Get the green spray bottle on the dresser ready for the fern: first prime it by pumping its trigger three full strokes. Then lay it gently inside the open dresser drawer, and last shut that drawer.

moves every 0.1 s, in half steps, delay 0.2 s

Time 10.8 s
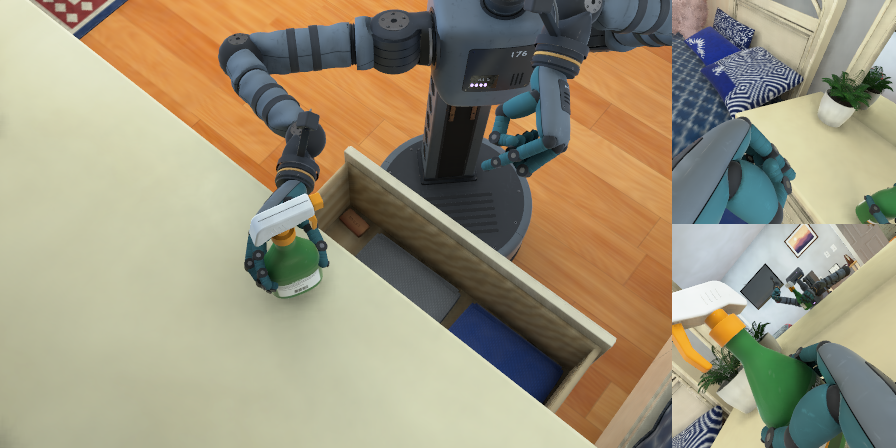C565 R479731339543508410411484456067t514510624i520597626m503586626r487589622l472592608e448751449 L540701361426558466458499591000t521456580i517452625m506457574r490460566l478462560e624701419

R598490496501488502500 L481512486493486536500
R597490498501488502500e519480437 L480512487493486536500
R594492501500488500500e521478441 L480512487491486534500e481516479
R560492501e515484461 L478514485490486535500e476518475
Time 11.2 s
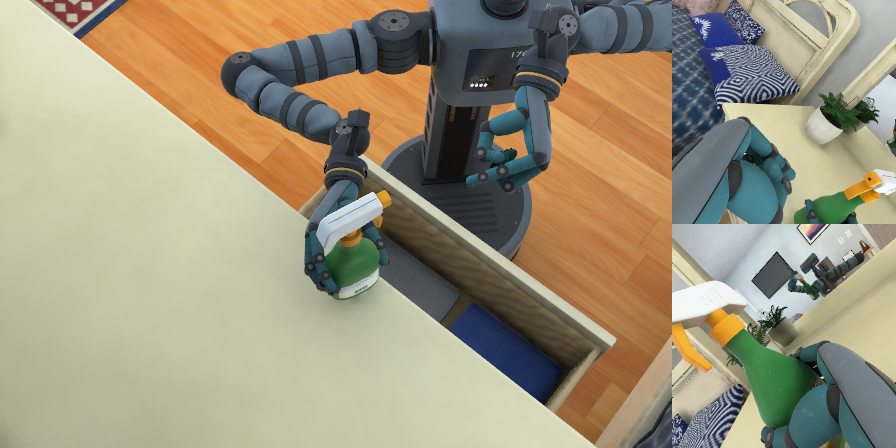C565 R500730338550508414415485449067t514510624i520597626m503586626r487589622l472592608e451749437 L536703357418534455450492586000t521456580i517452625m506457574r490460566l478462560e625703417

R523496502 L480512487491488534500
Rt502537492l501495501 L487506494495492522500
L497502499499496510500
hold
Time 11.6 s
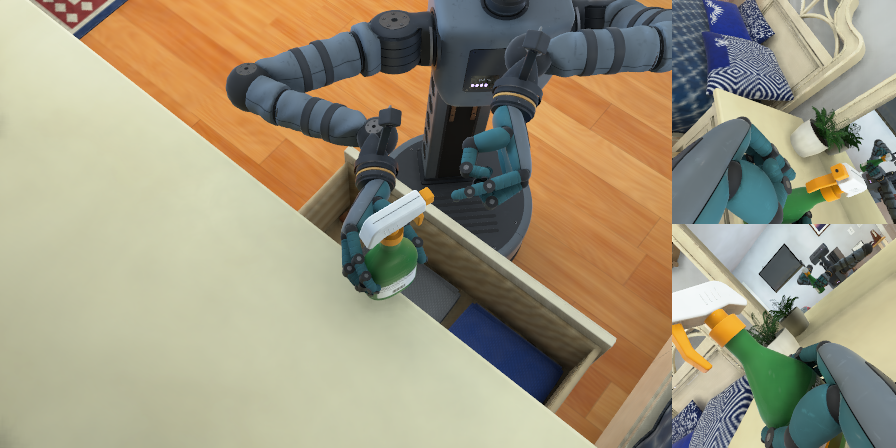C565 R511729338554508416417485446067t514510624i520597626m503586626r487589622l472592608e454745428 L531705353417511446445485582000t521456580i517452625m506457574r490460566l478462560e620706412

Rr500495500l501498501
hold
hold
Rt503537492i500487502l502494502
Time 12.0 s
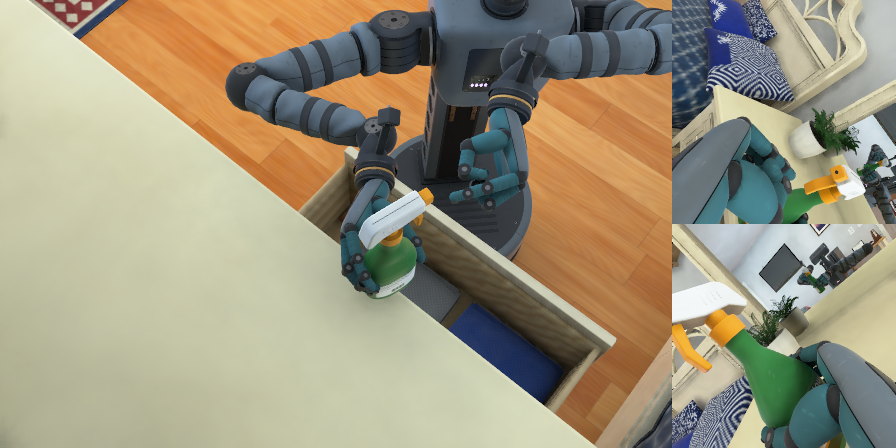C565 R511729338554508416417485446066t514510624i520597626m503586626r487589622l471592608e454745429 L531705353417509445444483581000t521456580i517452625m506457574r490460566l478462560e620706412

Rl502495501 L505498504
hold
Rt501537492r501497500l502495501
hold
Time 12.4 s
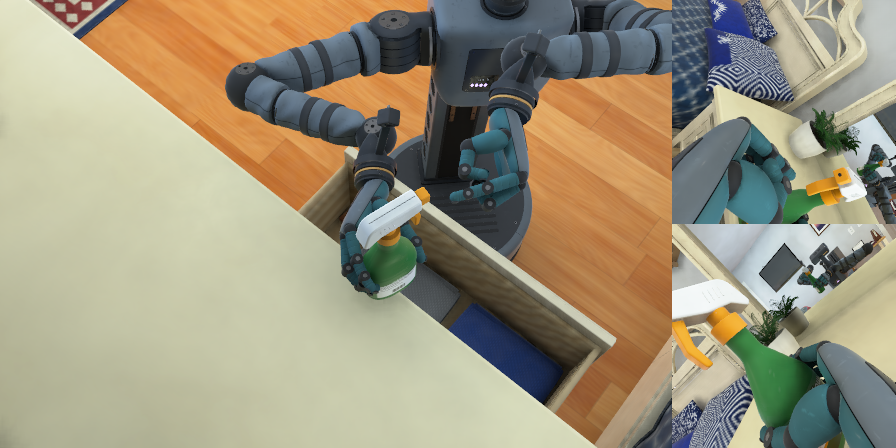C565 R511729338554508416417485446067t516510624i520597626m503586626r487588622l471591609e454745429 L531705353417509445444483581000t521456580i517452625m506457574r490460566l478462560e620706412

Rt498538492m501490498r500499500
L491496501
L468494492
Rt497538492i501488502r501497500l503497501 L454492485
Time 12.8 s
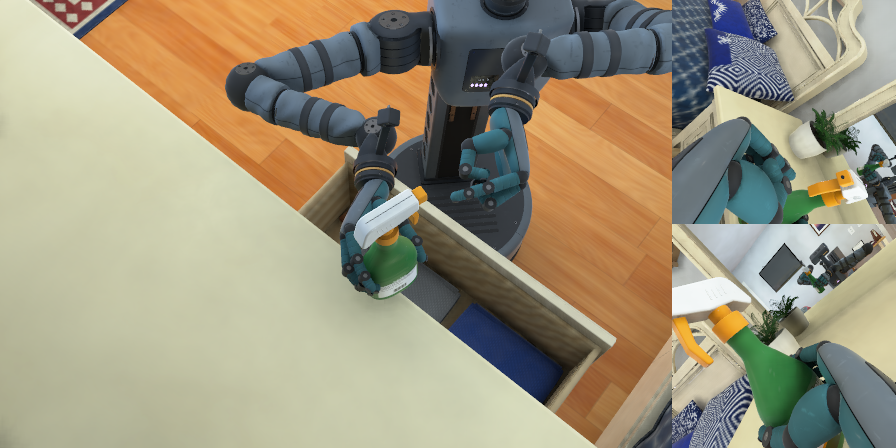C565 R511729338554508416417485446066t517510624i520597626m504586626r487588622l471590609e454746429 L531705353417509445444483581000t521456580i517452625m506457574r490460566l478462560e620706412

L457496483
L467500486
L471500488
L470498486
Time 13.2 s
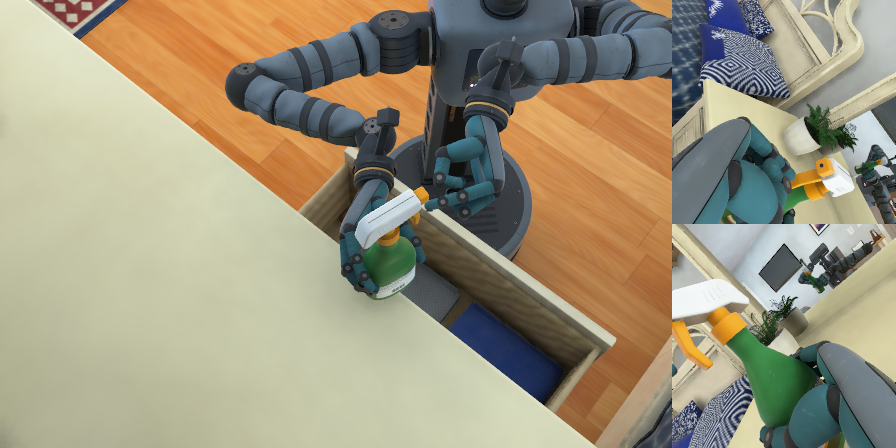C565 R510729338554508416417485446066t515510624i521597626m504586626r487588622l472591609e454746429 L521704349417509445444483581000t521456580i517452625m506457574r490460566l478462560e611707410

L467498486
Rt496535492i501485502r500495500l503496501 L468498488
L472498490
Rt492532492i502483503m502488498 L480498494i499497501
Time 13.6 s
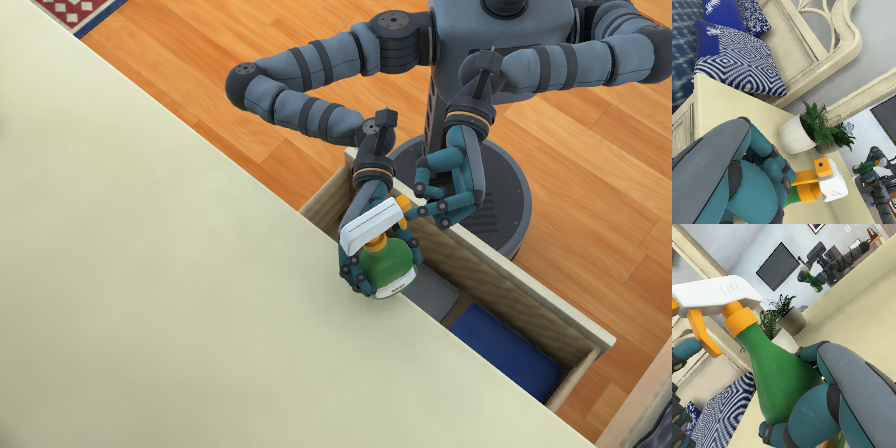C565 R510730338553508416417487446064t519513625i520600625m503586626r487588622l471590609e454746429 L515704345417509445444483581000t521456580i518454624m506457574r490460566l478462560e603708409

Rt490532492r501497500
Ri502482503r501502500 L503500508i499497501
Rt489532492 L524502518
Rr500499500 L540502529
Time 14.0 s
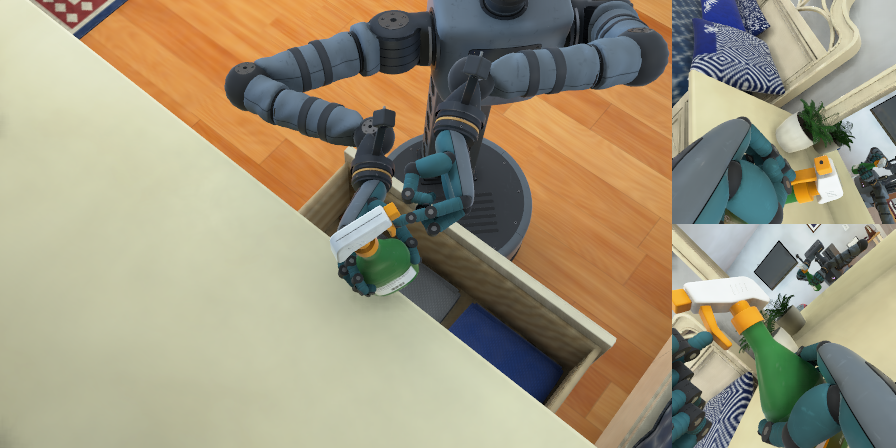C565 R509729338553507416417488446064t520514624i519601625m503585625r487586622l472589609e454745429 L512703344417509444444483581000t521456580i517453624m506457574r490460566l478462560e599709409

Rt493532492i502484503m502490499r500495500 L549502530
Rt498534492i501488502l502494502 L543500525
Rt503535492m501492499r500496500 L523500513i500501500
R501498502499500503500i500491501r500498500l501495502 L508500504
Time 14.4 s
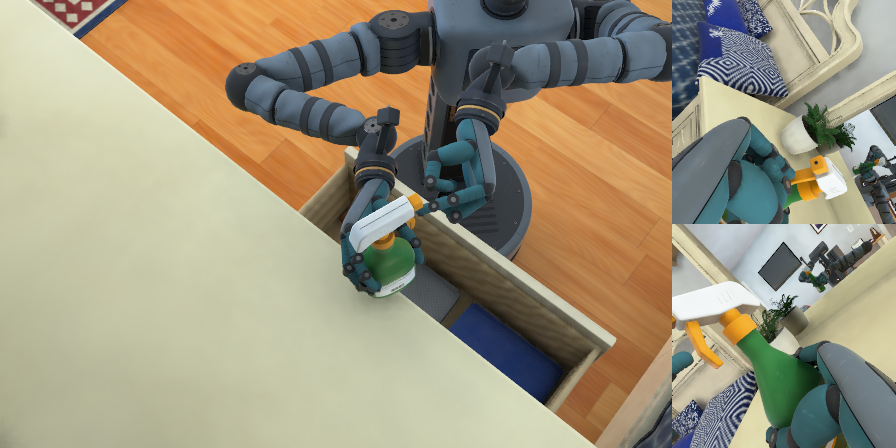C565 R511729338554508416417485446063t509511624i521595626m504584625r487587622l473593608e454745428 L521704349417509445444483581000t521456580i517451625m506457574r490460566l478462560e608707410

Rt504536492r500499500l501494502 L502500503
hold
R503500493499500503500t504535492r500498500 L505504497496500498500
R502506470497498507500 L506516484488502493500
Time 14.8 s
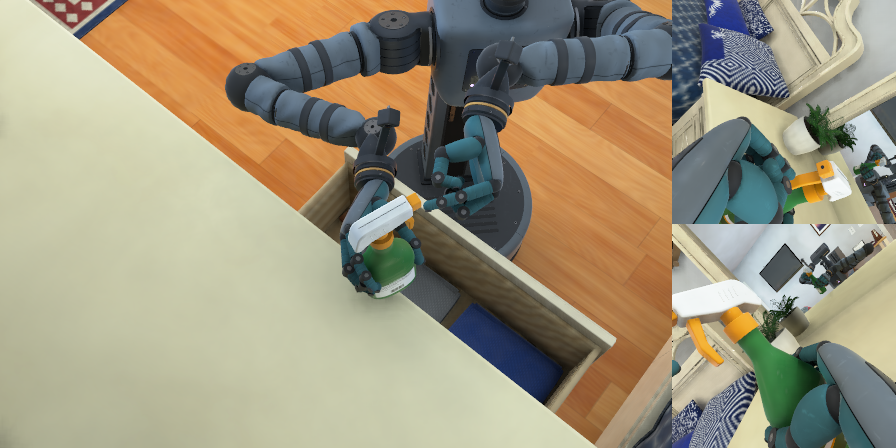C565 R511729338554508416418484446063t511512624i521595626m504584625r487587622l472593608e454746429 L522704350417509445444483581000t521456580i517452625m506457574r490460566l478462560e611707410

R501512451497498509500 L507526471485502491500
R500514445495498511500l501494502 L509528466485502491500
R501516454496498508500 L508528468485502491500
R501518468498498504500 L507528471483502489500
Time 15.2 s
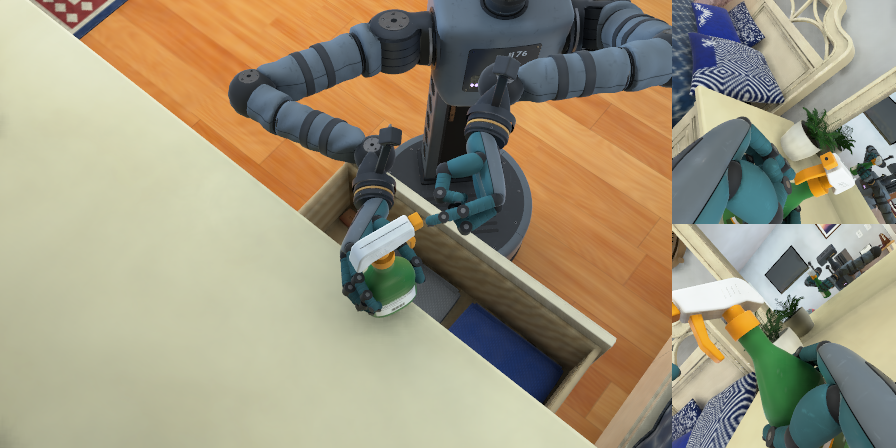C565 R511732330555509417419479445063t513512624i521595626m504584625r487587622l472592608e455746425 L523708345417509445445493583000t521456580i517452625m506457574r490460566l478462560e612709408

R501518483499500503500 L507528471483502489500e498518487
R502516492 L507528471483502489500
R503512498t503535492i499490502 L506522477486502493500
R501506502 L505510489
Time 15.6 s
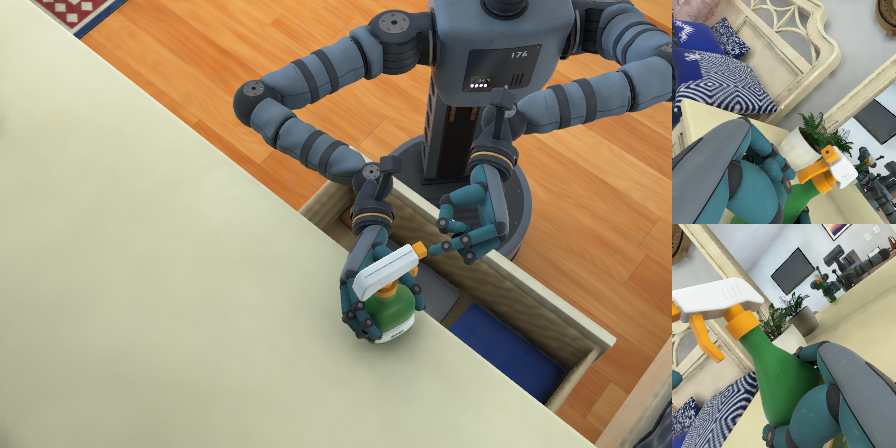C565 R511736323555509417420476444063t513512624i521595626m504584625r487587622l472592608e457748422 L524715337417509446446508584000t521456580i517452625m506457574r490460566l478462560e612713405

R499502503 L503502501
R499500503 L503498505500500500500
R501502502
hold
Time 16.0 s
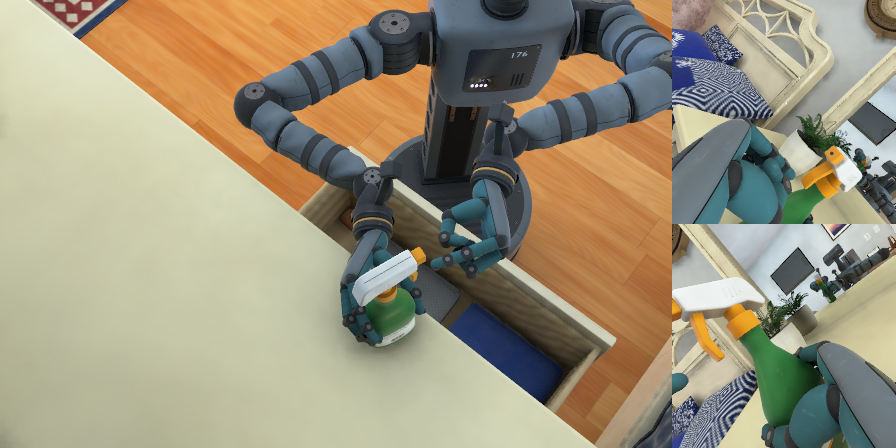C565 R511738323555509417420476445063t515512624i521597626m504584625r487587622l472591609e457749421 L524717335416508446447513584000t521456580i517452625m506457574r490460566l478462560e613715403

hold
Rr499500500l501494502
hold
R502502503500500500500 L499500503
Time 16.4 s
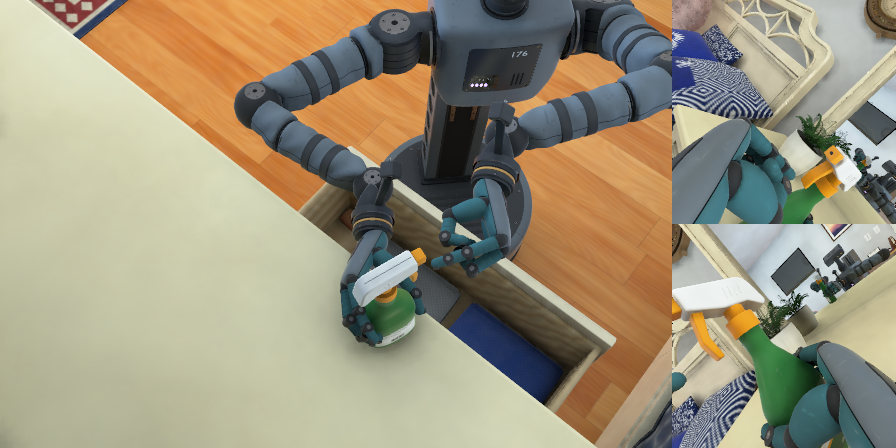C565 R511738323555509417420476445063t515512624i521597626m504584625r487587622l472591609e457749421 L524717335416508446447513584000t521456580i517452625m506457574r490460566l478462560e613715404

R502504503499500503500 L497500502
R501506502498500504500r501499500 L494500502
R501506502498500504500 L489500498
R501508502498500504500t499534493r501498499 L484498494
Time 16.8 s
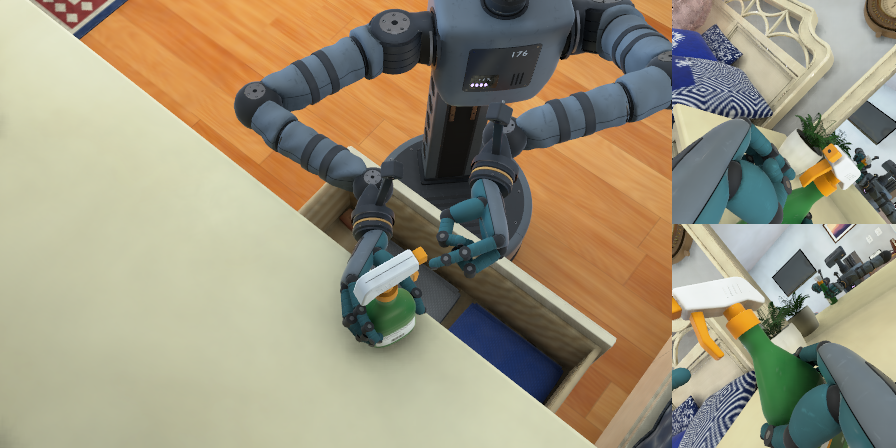C565 R511739323555509417421474445063t516512624i521597626m504584625r486587622l472591609e457749421 L524717335416509446447513584000t521456580i517452625m506457574r490460566l478462560e612716403

L475496490
R498506501r500501500 L471494488
Rt497534492r500503500 L470494486i500501500e466520491
L470496486e466526489
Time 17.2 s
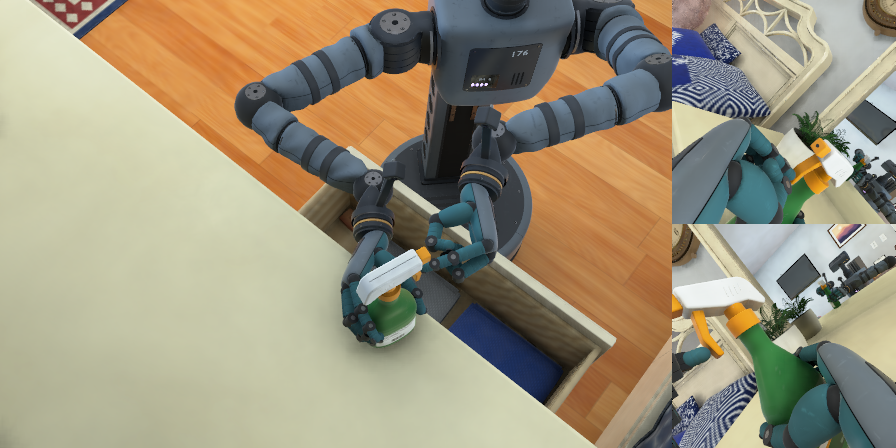C565 R511739323555509417421471445063t519513624i521598626m504584625r487586621l473590609e457750421 L519716333417508446447513584000t521456580i517452624m506457574r490460566l478462560e608716403

R507506503501500502500t492533492i500485502r500498500l501497501 L473494489e469524489
Rt491532493r500495500l502497501 L480494494i500497501e474516493
Le483510497
Rt488531492i501484503m502490499r500501500
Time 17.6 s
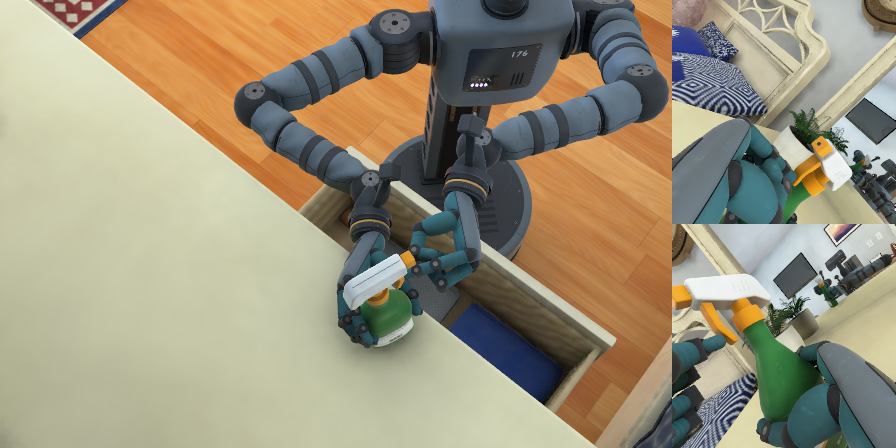C565 R509739322554509416421473446063t522515624i520600625m503585625r487587622l472589609e457749421 L514716330417509446447513584000t521456580i518455624m506457574r490460566l478462560e602720401

hold
Rt486531492 Li499496501
Rr501497500l502497501 L502496506
Rt485530492i501483503 L517498515
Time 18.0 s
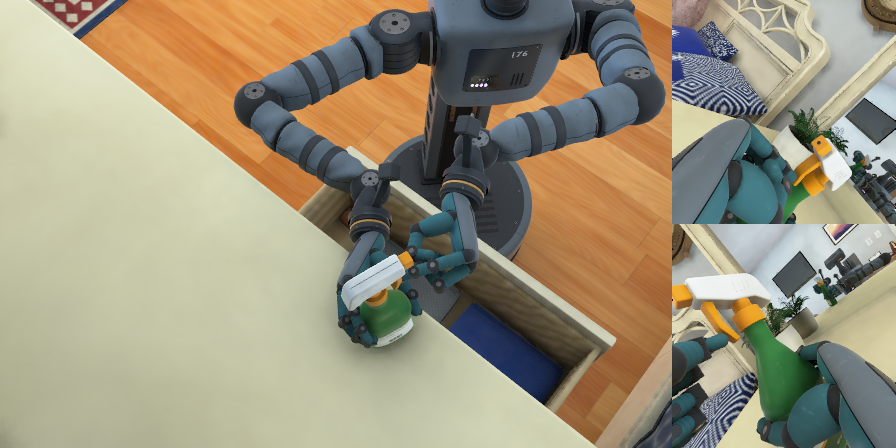C565 R509739322554509417421474445063t522515624i520601625m504586625r487588622l473589609e457749422 L513716329417509445447513584000t521456580i518455624m506457574r490460566l478462560e601721401

L531502522
Rt485531492i501484503r500499500 L538506525i499495502
L532506520i499495502
Rt492534492i500489502m501492500r500501500 L519502511i499494502
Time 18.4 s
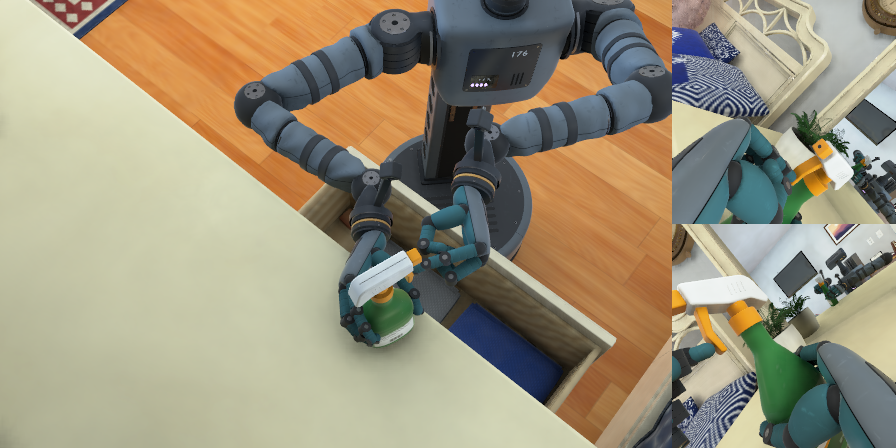C565 R510739323555509417421473445063t517513624i522597625m504585625r488587622l473591609e457749421 L518716333417508446447513584000t521456580i518454624m506457574r490460566l478462560e606720401

L499498503i500499500
Rt494535492r500499500 L480494492i500502499
Rt495535492r500496500 L467494486
L462494486i500502499
